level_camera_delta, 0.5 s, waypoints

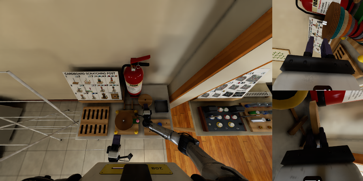R 92 882 184, -5 23 97, -1 -97 23, 14. L -124 663 -69, 9 0 100, 1 100 0, 24. Base. Head 0 69. Camera 914, 0 93 36, 100 0 0

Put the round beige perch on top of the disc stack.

R522351433509476504494 L500500500 B500500500
